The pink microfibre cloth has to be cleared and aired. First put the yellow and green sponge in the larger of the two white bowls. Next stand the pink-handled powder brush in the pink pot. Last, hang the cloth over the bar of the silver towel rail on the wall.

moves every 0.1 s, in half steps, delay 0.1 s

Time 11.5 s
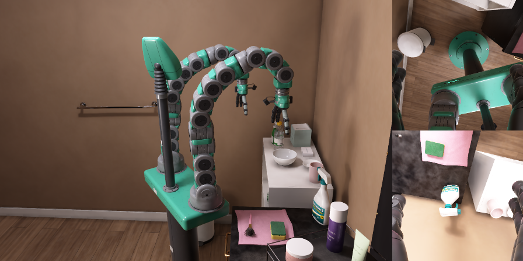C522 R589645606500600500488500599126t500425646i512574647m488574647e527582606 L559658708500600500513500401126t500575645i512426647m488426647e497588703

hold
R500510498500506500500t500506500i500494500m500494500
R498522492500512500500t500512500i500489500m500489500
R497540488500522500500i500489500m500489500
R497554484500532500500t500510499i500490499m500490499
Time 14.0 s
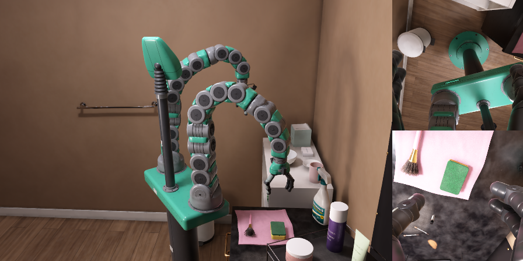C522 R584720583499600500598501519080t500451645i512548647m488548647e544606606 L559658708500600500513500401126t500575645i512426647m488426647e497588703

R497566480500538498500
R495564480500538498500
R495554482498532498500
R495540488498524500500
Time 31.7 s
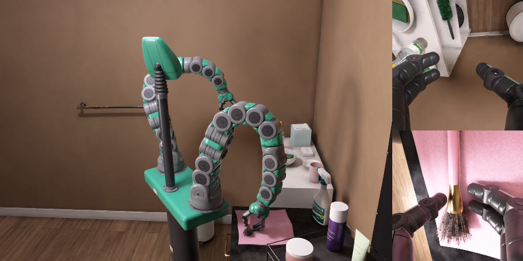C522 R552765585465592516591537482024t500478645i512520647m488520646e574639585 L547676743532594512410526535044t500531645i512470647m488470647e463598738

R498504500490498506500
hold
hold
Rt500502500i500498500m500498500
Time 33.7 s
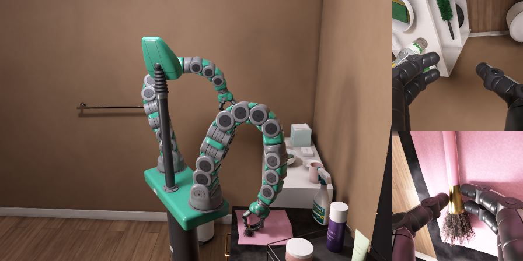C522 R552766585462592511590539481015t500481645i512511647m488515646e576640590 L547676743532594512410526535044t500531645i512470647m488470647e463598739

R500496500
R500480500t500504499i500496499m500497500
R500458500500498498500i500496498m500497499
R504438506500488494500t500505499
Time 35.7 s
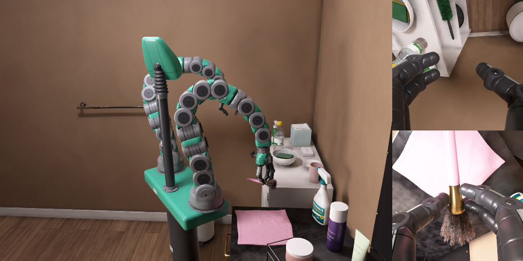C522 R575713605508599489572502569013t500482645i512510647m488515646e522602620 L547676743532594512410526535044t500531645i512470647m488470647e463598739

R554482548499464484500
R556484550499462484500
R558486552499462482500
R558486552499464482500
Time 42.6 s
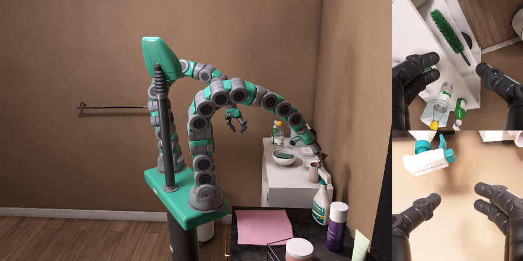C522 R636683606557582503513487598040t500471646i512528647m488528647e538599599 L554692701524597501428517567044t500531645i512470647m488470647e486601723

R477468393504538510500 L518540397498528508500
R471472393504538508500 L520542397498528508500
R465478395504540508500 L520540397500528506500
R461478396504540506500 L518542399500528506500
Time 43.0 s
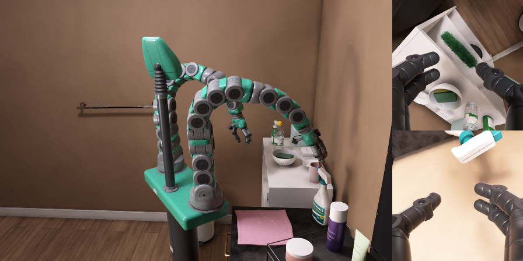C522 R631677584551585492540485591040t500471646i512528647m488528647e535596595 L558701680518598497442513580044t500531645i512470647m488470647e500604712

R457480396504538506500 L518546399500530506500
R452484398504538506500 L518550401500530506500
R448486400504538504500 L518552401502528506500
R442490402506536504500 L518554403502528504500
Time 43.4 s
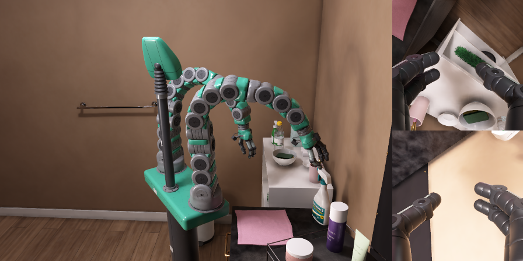C522 R622673562545587482563483576040t500471646i512528647m488528647e531594591 L561710659511599495459509591044t500531645i512470647m488470647e514610696

R440494405506536502500 L518558403502530504500
R438496407504536502500 L516560407502530504500
R434496409502534502500 L518562407502530506500
R432496411504534502500 L518562407502528504500
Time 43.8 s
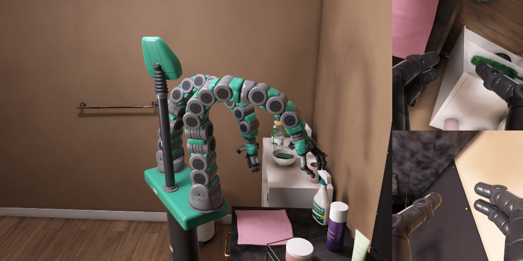C522 R609671542539589475580481557040t500471646i512528647m488528647e525593586 L565722639506600496478505597044t500531645i512470647m488470647e525619678

R430498411504534500500 L516564407504528504500
R430500413504532500500 L516560413504528504500
R428500413504532500500e485500479 L515560423504526504500
R428500413504534500500e489500476 L513546441502520502500
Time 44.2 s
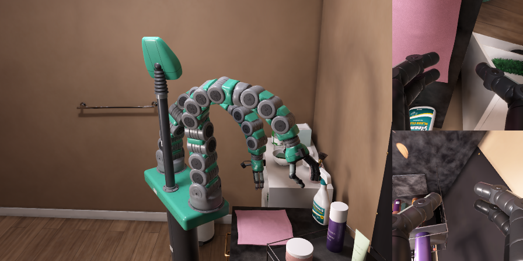C522 R594671524533589470591479536040t500471646i512528647m488528647e520593580 L568735620500600499498501600044t500531645i512470647m488470647e533631658

R430500415504534500500 L508532460500514500500
R432500419504532500500 L505514478
R437500423502528500500
R451500440500522500500
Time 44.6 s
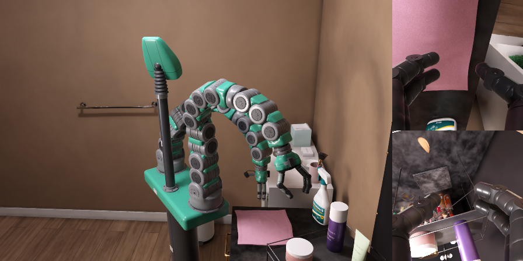C522 R579671506526590467596477514040t500471646i512528647m488528647e517594573 L569741613499600500507500600044t500531645i512470647m488470647e534635652

R468498459500516500500 L502500502
R485498481
hold
hold
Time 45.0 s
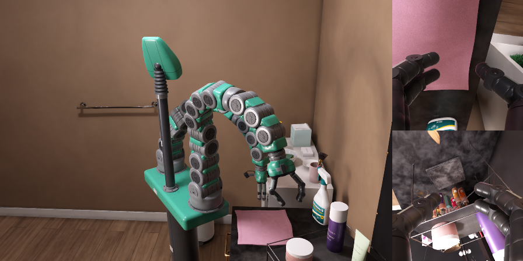C522 R573671499524591465597477505040t500471646i512528647m488528647e516594570 L569741613500600500506500600044t500531645i512470647m488470647e534635652

R500500500 L500516500
L500536498
L500560498500502500500
L502574496
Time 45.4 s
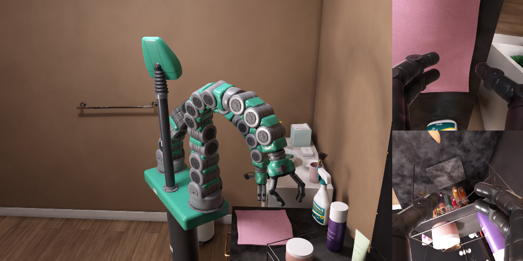C522 R573671499523591464597477505040t500471646i512528647m488528647e517594571 L569746613500600500507500600044t500531645i512470647m488470647e536639650

L502576496e519552487
L500572498
L498558498
L500546498
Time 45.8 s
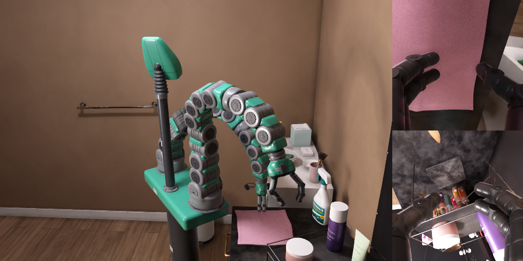C522 R573671499523590464597477505040t500471646i512528647m488528647e517594571 L570761612500600500507500600044t500531645i512470647m488470647e540649647

L500534498
L498528500
L498516502
hold
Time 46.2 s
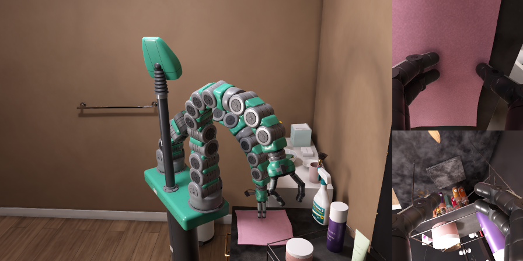C522 R573671499523590464597477505040t500471646i512528647m488528647e517594571 L570767612500600500507500600044t500531645i512470646m488470646e541653646

hold
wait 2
L500506500t500498500i500503500m500502500
Lt500496500i500505500m500505500
hold
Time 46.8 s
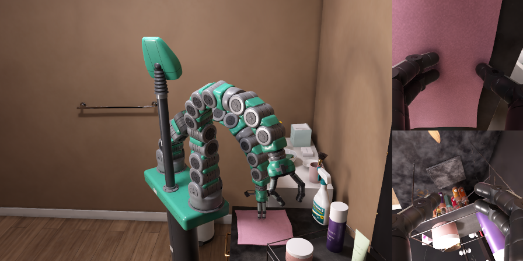C522 R573671499523590464597477505040t500471646i512528647m488528647e517594571 L570767612500600499507501600042t500530645i512471646m488471646e541653646

Lt500496500i500505500
Lt500496500i500505500m500504500
Lt500496500m500504500
Lt500496500i500504500m500504500
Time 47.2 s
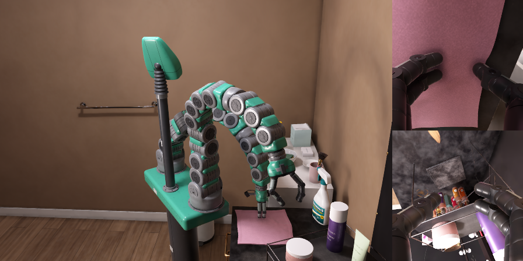C522 R573671499523590464597477505040t500471646i512528647m488528647e517594571 L570767612500600499507501600034t500526645i512475646m488475646e541653646

Lt500496500i500504500m500504500
Lt500496500i500504500m500504500
Lt500496500i500504500m500504500
Lt500496500i500504500m500504500
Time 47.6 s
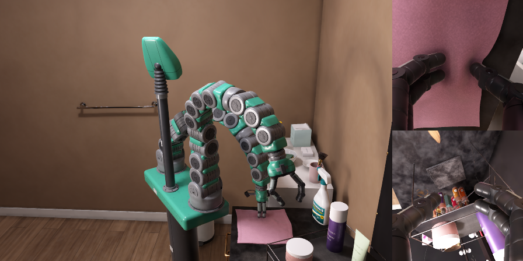C522 R573671499523590464597477505040t500471646i512528647m488528647e517594571 L570767612500600500507500600026t500522645i512479646m488478646e541653646

Lt500496500i500504500
Lt500496501i500504501m500504501
Lt500496501i500504501
Lt500496500i500504500m500504500
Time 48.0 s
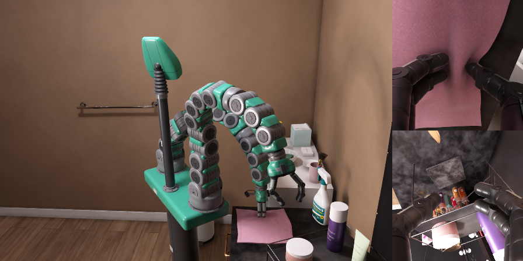C522 R573671499523590464597477505040t500471646i512528647m488528647e517594571 L570767612500600500507500600019t500518646i512482647m488482647e541652646

Lt500495500i500506500m500505500
Lt500495500i500506500m500505500
Lt500495500m500505500
Lt500495500i500505500m500505500
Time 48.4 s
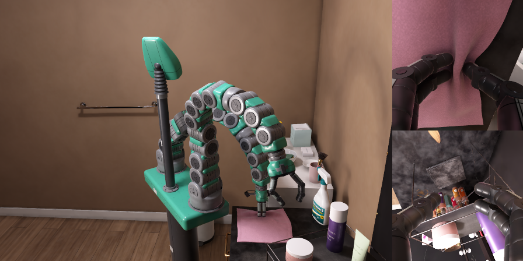C522 R573671499523590464597477505040t500471646i512528647m488528647e517594571 L570767612500600500507500600009t500513646i512488647m488486647e541653646

Lt500495500i500506500m500505500
Lt500495500m500505500
Lt500495500i500506500m500505500
Lt500499500i500506500m500506500
Lt500500499i500502499
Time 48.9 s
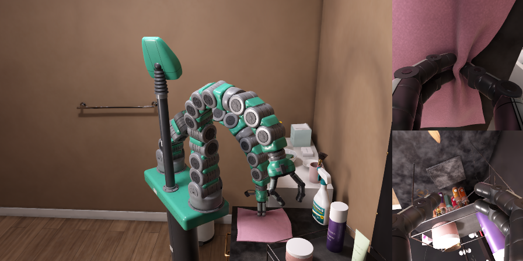C522 R573671499523590464597477505040t500471646i512528647m488528647e517594571 L570767612500600499507501600002t500511647i512492648m488491648e541652646

Lm500507499
Lt500493497i500507497m500505497
Lt500483492i500514494m500512494
Lt500475487i500520491m500518491
Lt500473485i500521489m500520490
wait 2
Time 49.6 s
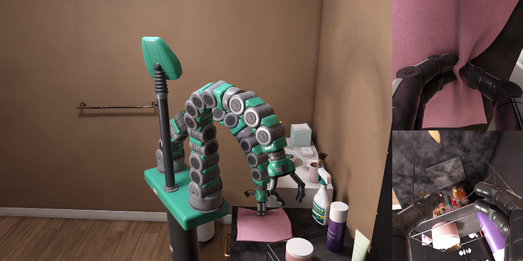C522 R573671499523590464597477505040t500471646i512528647m488528647e517594571 L570767612500600500507500600000t500509645i512493646m488493646e541653646

hold
L498486502
L498464502
L498442504
L494426506
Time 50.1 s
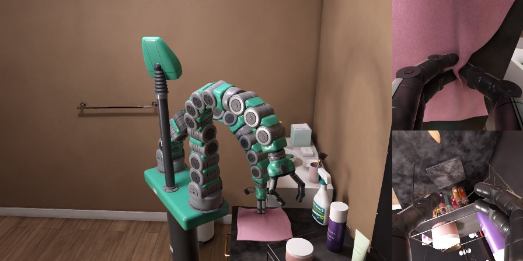C522 R573671499523591464597477505040t500471646i512528647m488528647e517594571 L569761612500600499507501600000t500509645i512493646m488493646e539648648

L487412515500502498500
L481404523498502496500
L475396531496500496500
L475396533496498496500e459426568
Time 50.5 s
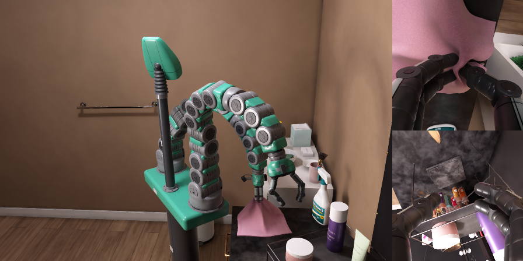C522 R573671499523591465597477505040t500471646i512528647m488528647e517594571 L566742617503600497508502600000t500509645i512493646m488493646e532633657

L473394533496500496500e455430566
L472396535498500496500e453432564
L472396535498500496500
L473396533496500496500
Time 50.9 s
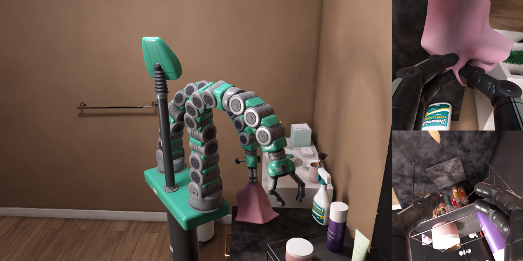C522 R573671499523591465597477505040t500471646i512528647m488528647e517594571 L560720624508600494508505600000t500508645i512493647m488493646e521618671

L475398533496500496500
L475406529
L481428521498500498500
L489450515
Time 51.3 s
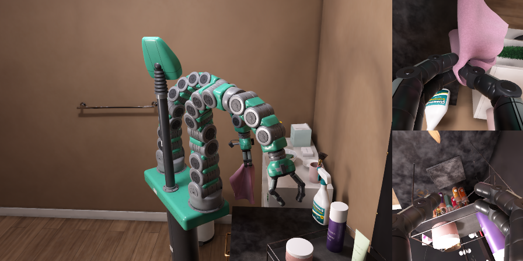C522 R573671499523591464597477505040t500471646i512528647m488528647e517594571 L555702630511599491508508599000t500508645i512493647m488493646e512608682

L494472510
hold
hold
hold
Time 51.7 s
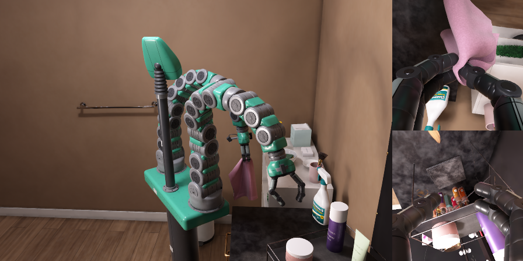C522 R573671499523591464597477505040t500471646i512528647m488528647e517594571 L554698631511599491508508599000t500508645i512493646m488493646e510606684

hold
hold
hold
hold
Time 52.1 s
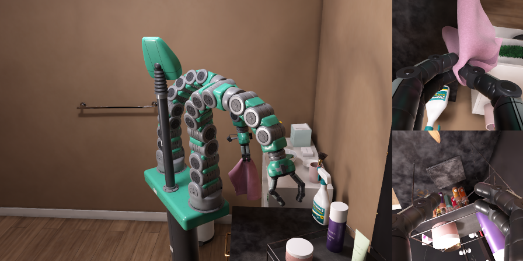C522 R573671499523590464597477505040t500471646i512528647m488528647e517594571 L554698631510599491508508599000t500508645i512493646m488493646e510606684

hold
hold
hold
hold
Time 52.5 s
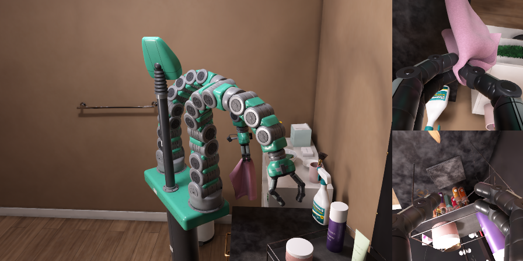C522 R573671499523590464597477505040t500471646i512528647m488528647e517594571 L554698631510599491508508599000t500508645i512493646m488493646e510606684

hold
hold
hold
hold
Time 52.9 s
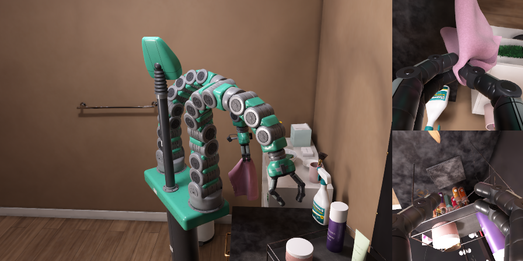C522 R573671499523590464597477505040t500471646i512528647m488528647e517594571 L554698631510599491508508599000t500508645i512493646m488493646e510606684

hold
hold
hold
hold
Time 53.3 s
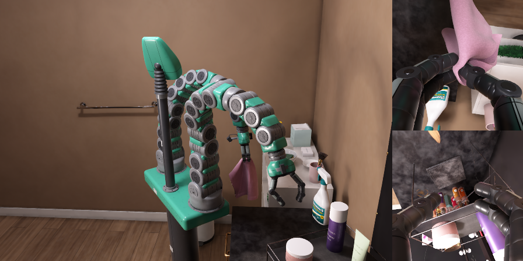C522 R573671499523590464597477505040t500471646i512528647m488528647e517594571 L554698631510599491508508599000t500508645i512493646m488493646e510606684

hold
hold
hold
hold
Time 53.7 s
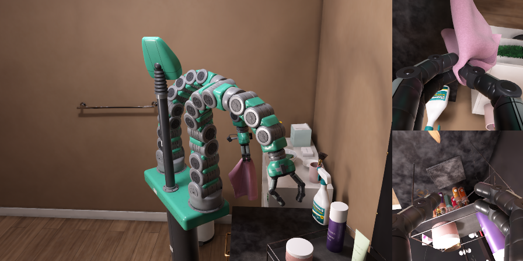C522 R573671499523590464597477505040t500471646i512528647m488528647e517594571 L554698631510599491508508599000t500508645i512493646m488493646e510606684

hold
hold
hold
hold
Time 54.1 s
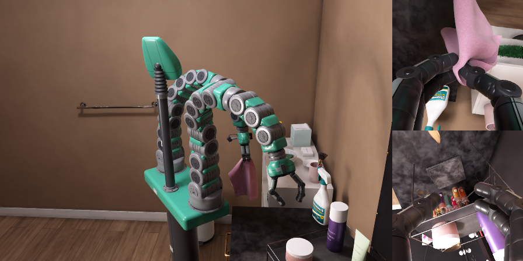C522 R573671499523590464597477505040t500471646i512528647m488528647e517594571 L554698631510599491508508599000t500508645i512493646m488493646e510606684

hold
hold
hold
hold
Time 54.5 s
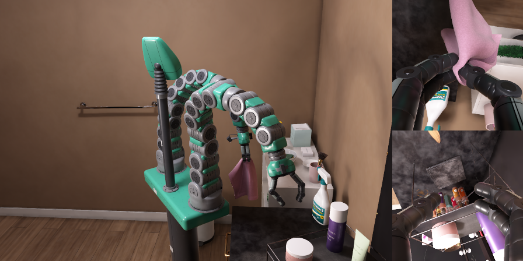C522 R573671499523590464597477505040t500471646i512528647m488528647e517594571 L554698631510599491508508599000t500508645i512493646m488493646e510606684

hold
hold
hold
hold
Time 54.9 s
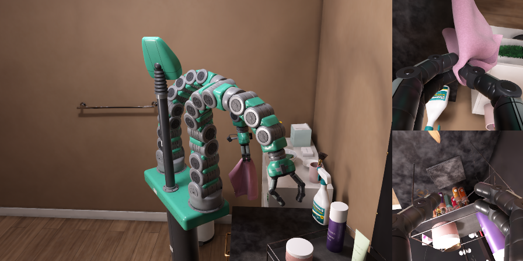C522 R573671499523590464597477505040t500471646i512528647m488528647e517594571 L554698631510599491508508599000t500508645i512493646m488493646e510606684

hold
hold
hold
hold
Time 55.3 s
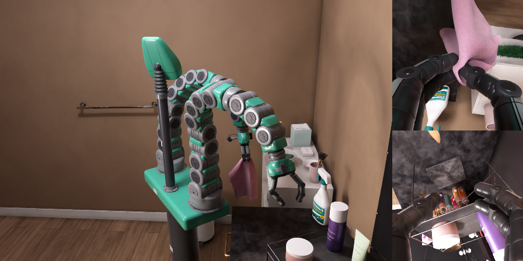C522 R573671499523590464597477505040t500471646i512528647m488528647e517594571 L554698631510599491508508599000t500508645i512493646m488493646e510606684

hold
hold
hold
hold
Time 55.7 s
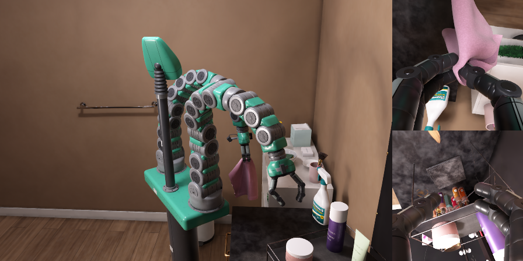C522 R573671499523590464597477505040t500471646i512528647m488528647e517594571 L554698631510599491508508599000t500508645i512493646m488493646e510606684

hold
hold
hold
hold
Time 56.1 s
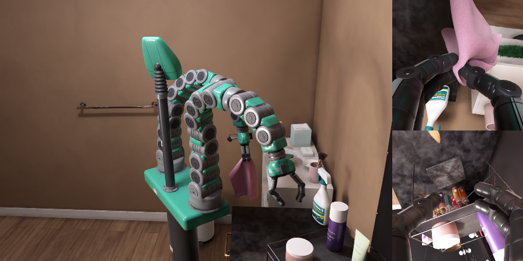C522 R573671499523590464597477505040t500471646i512528647m488528647e517594571 L554698631510599491508508599000t500508645i512493646m488493646e510606684

hold
hold
hold
hold
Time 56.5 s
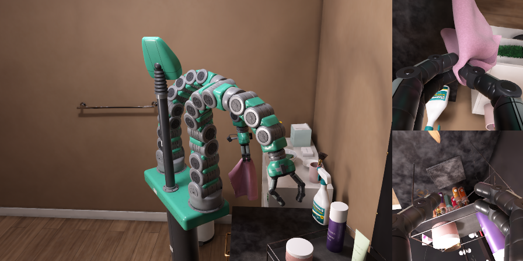C522 R573671499523590464597477505040t500471646i512528647m488528647e517594571 L554698631510599491508508599000t500508645i512493646m488493646e510606684

hold
hold
hold
hold
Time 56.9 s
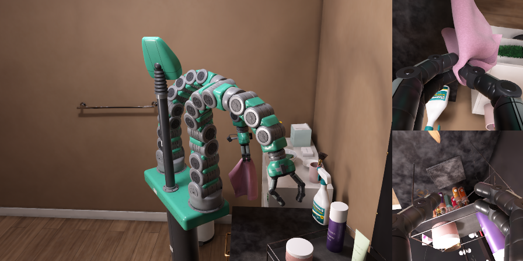C522 R573671499523590464597477505040t500471646i512528647m488528647e517594571 L554698631510599491508508599000t500508645i512493646m488493646e510606684

hold
hold
hold
hold
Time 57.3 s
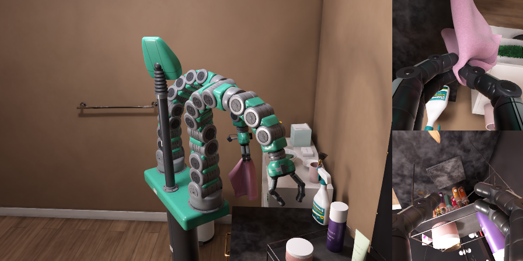C522 R573671499523590464597477505040t500471646i512528647m488528647e517594571 L554698631510599491508508599000t500508645i512493646m488493646e510606684

hold
hold
hold
hold
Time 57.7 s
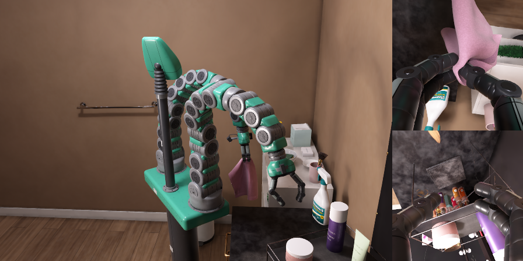C522 R573671499523590464597477505040t500471646i512528647m488528647e517594571 L554698631510599491508508599000t500508645i512493646m488493646e510606684

hold
hold
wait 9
L503494520498494496500
L504488544498488494500
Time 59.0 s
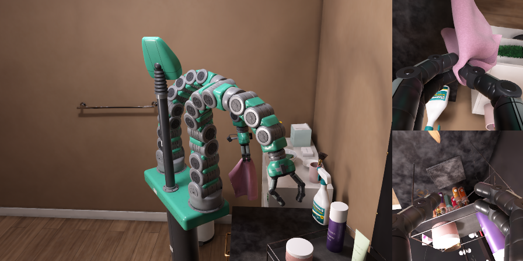C522 R573671499523590464597477505040t500471646i512528647m488528647e517594571 L554698631511599491508508599000t500508645i512493646m488493646e510606685

L507478572496478492500
L508472594494472490500
L507468608493468488500e448482594
L507468612493466488500e444484591
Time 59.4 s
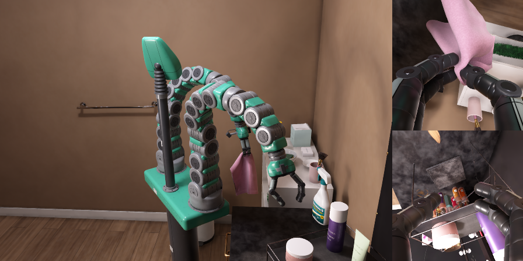C522 R573671499523591465597477505040t500471646i512528647m488528647e516594571 L556693647519598490492512599000t500508645i512494646m488493647e501602701

L505470612493466488500
L503474614493466488500
L499474614493464488500
L493476612494464490500
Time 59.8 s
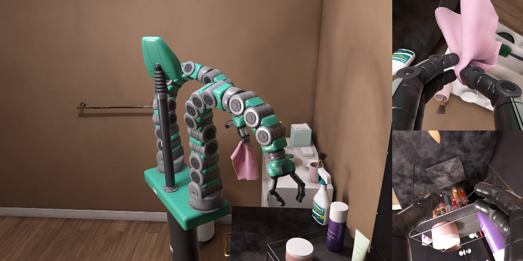C522 R573671499523591465597477505040t500471646i512528647m488528647e516594571 L557687671531595490470520593000t500508645i512494646m488493647e487600717

L489480611496464490500
L483482613496462490500i500520490
L475490613496460494500
L471492611498460494500
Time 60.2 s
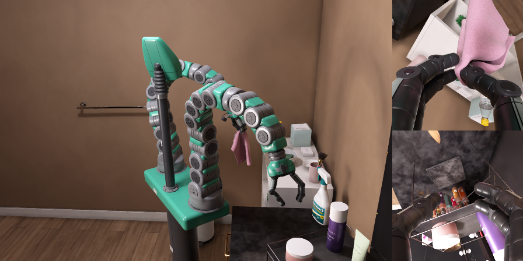C522 R573671499523591465597477505040t500471646i512528647m488528647e516594571 L554684695540592496448527581000t500508645i512494646m488493647e472599726

L469492609498460494500
L467492608498460496500
L464492604496460498500e445504518
L464492602496460498500
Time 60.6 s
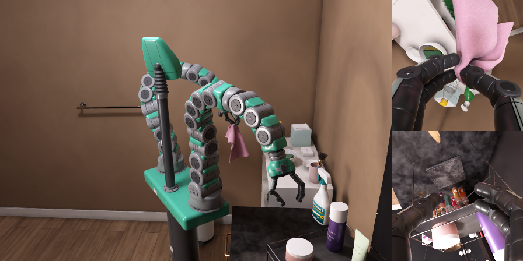C522 R573671499523591465597477505040t500471646i512528647m488528647e516594571 L548682718543590505428531563000t500508645i512495646m488493647e458599730

L464494600498460498500
L464494598498460498500
L462494598498460500500
L460492598496458500500
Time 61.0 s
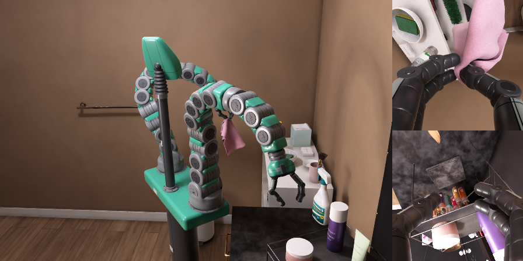C522 R573671499523591465597477505040t500471646i512528647m488528647e516594571 L540681739542590514415534539000t500508645i512495646m488493647e449600731

L460494598498458500500
L458494600498460498500
L458494600498460498500
L456494602496458498500e488500511
